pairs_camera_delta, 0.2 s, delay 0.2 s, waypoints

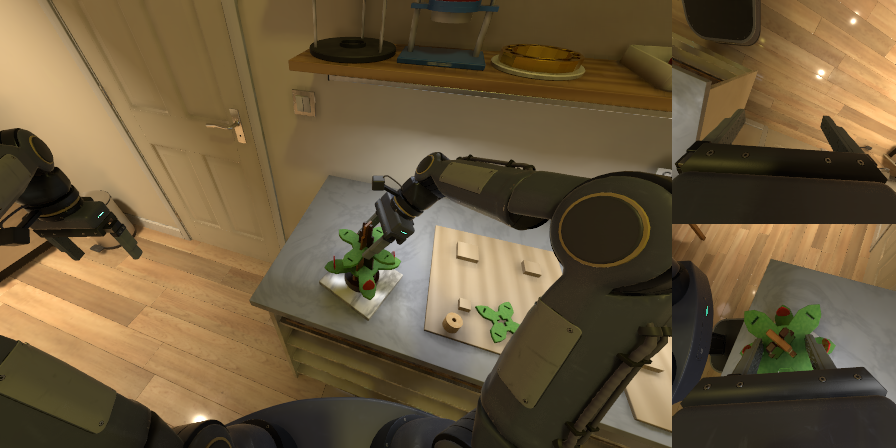R 72 45 625, -57 62 54, -9 -69 72, 61. L -473 59 536, 0 71 71, -100 2 -2, 110. Base. Camera 1503, 0 -70 -71

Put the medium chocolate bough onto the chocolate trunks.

R: position x=+0 y=+1 z=+2 grip=-2 | L: position x=-1 y=+2 z=+2 rotation rx=+0.1 ry=+0.0 rz=+0.0 | base forward=+0 left=+0 turn_left=+0.0
